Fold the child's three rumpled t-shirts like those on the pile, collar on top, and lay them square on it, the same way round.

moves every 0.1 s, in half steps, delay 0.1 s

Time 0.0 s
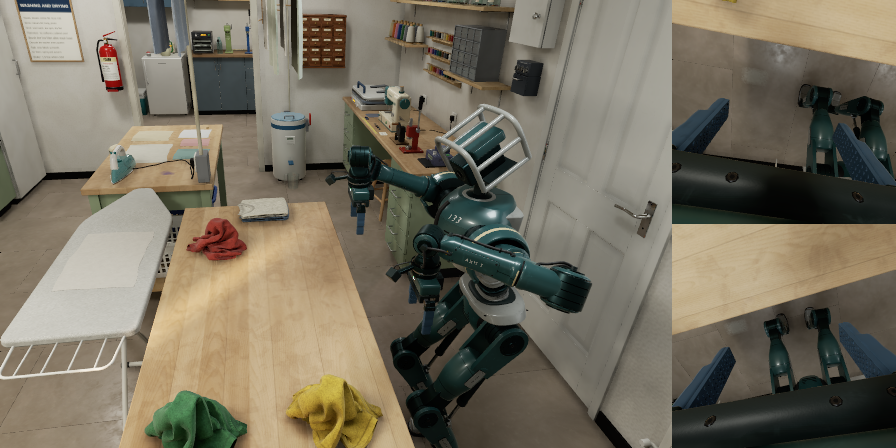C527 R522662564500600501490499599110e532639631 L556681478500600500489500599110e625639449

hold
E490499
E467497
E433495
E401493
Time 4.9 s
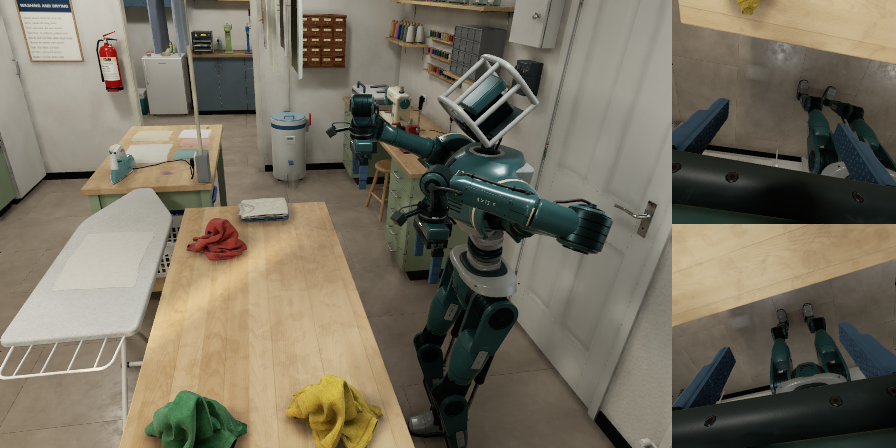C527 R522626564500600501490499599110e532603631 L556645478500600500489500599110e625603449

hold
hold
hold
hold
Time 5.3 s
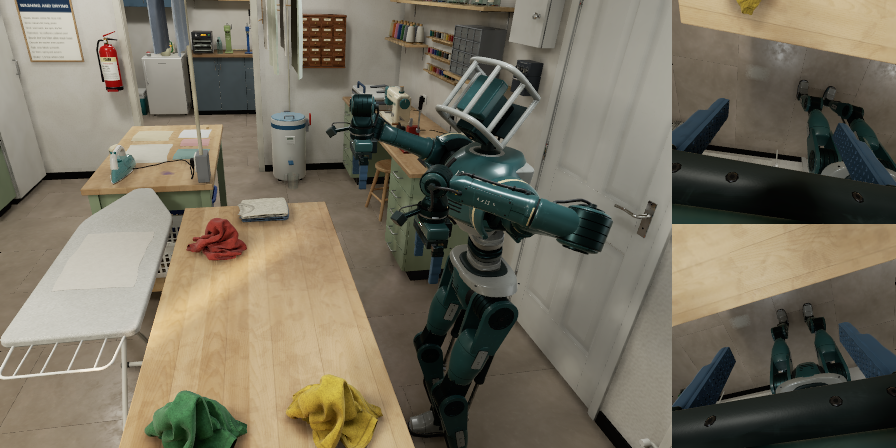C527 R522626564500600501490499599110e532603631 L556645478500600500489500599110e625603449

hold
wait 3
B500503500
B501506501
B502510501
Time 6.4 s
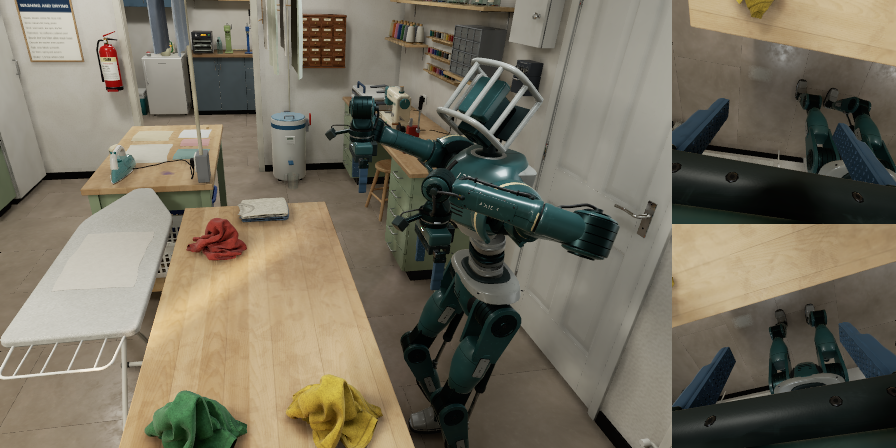C527 R521626557500600501489499599110e532603624 L556645471500600500489500599110e625603443

B504527502
R499500497 B505529503
B505532503
B506533503
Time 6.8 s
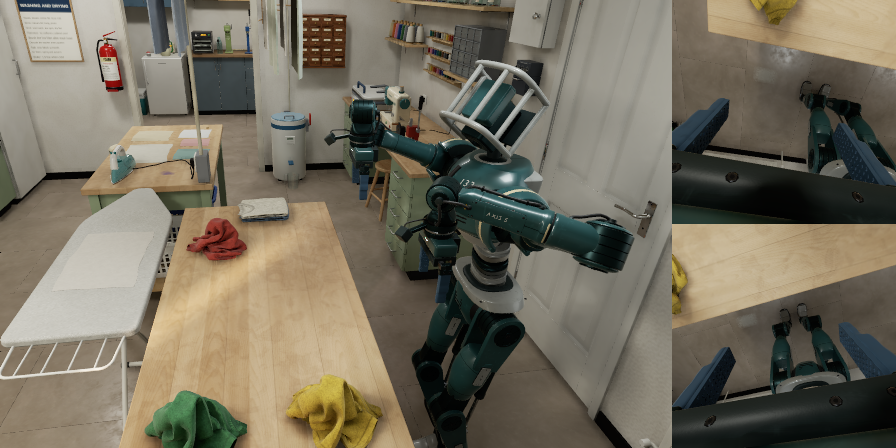C527 R521626544500600501489499599110e531603613 L557645458500600500488500599110e625603432

B506535503
B506537503
B506538503
B506539504
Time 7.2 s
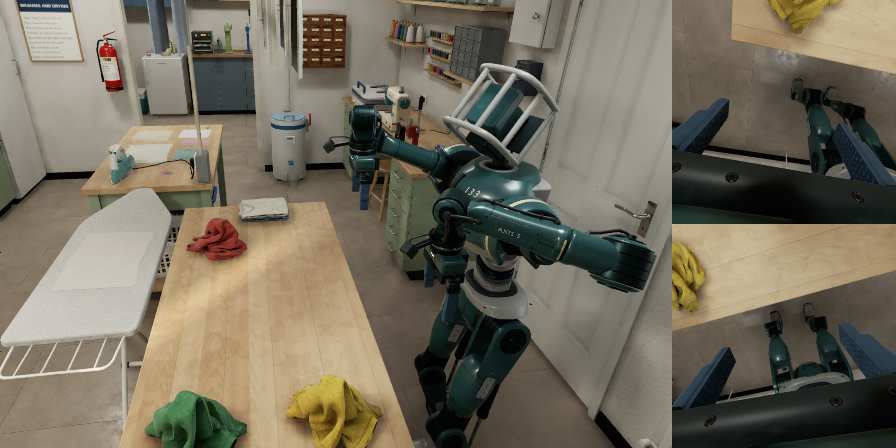C527 R520626528500600501488499599110e530603597 L557645442500600500487500599110e626603417

B507540504
B507540503
B507539503
B506539504
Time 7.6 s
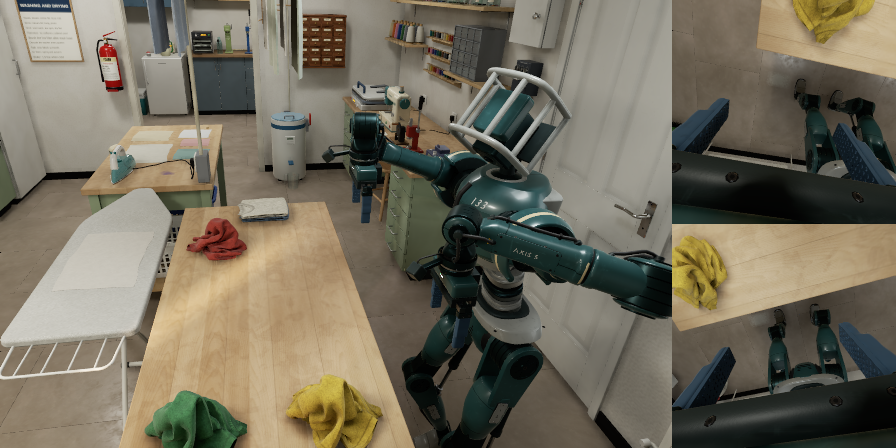C527 R520626509500600501487499599110e528603579 L557645424500600500486500599110e627603400

B506538504
B506537503
B506535503
B506533503
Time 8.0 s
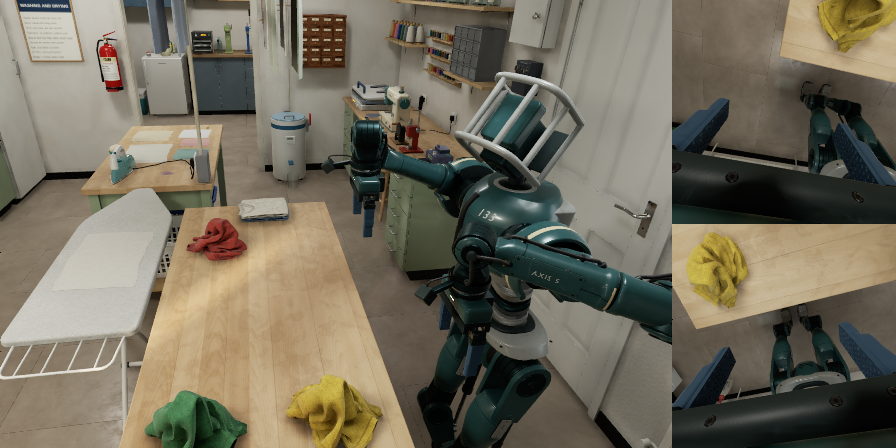C527 R520626492500600501486499599110e528603561 L558645407500600500485500599110e628603384

B505531503
B504529502
B504526502
B504523502
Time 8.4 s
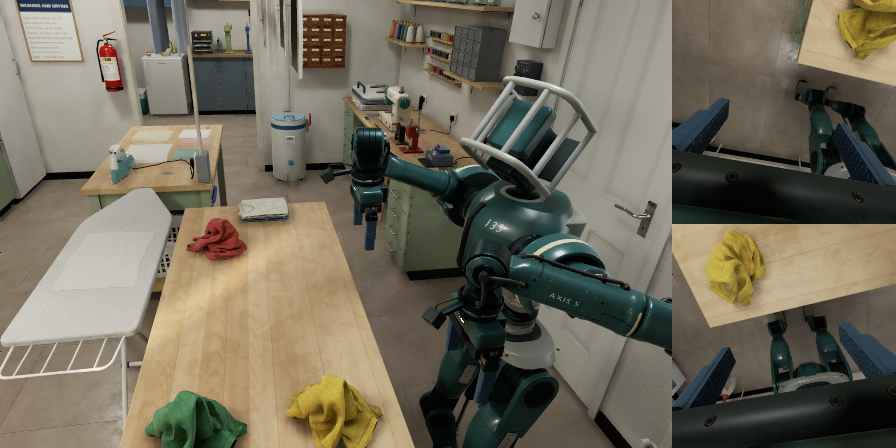C527 R520626478500600501485499599110e527603547 L559645394500600500484500599110e629603370

B504519502
B503516502
B502513501
B501510501
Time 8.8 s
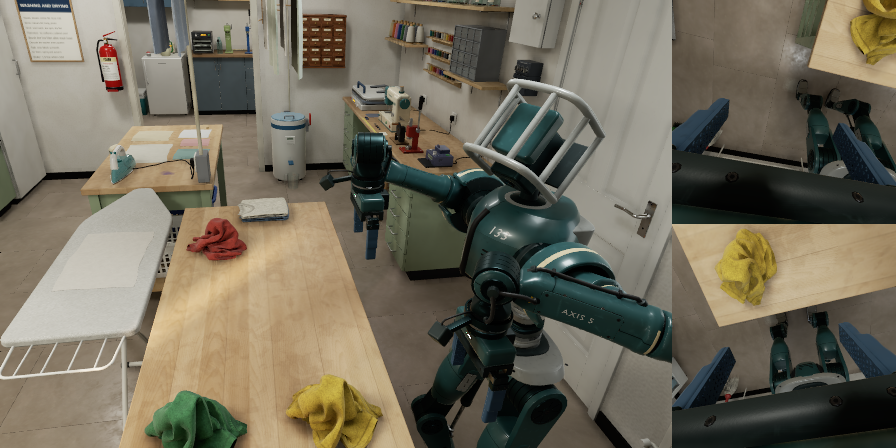C527 R520626469500600501484499599110e527603537 L559645385500600500483500599110e629603361

B501506500
hold
hold
hold
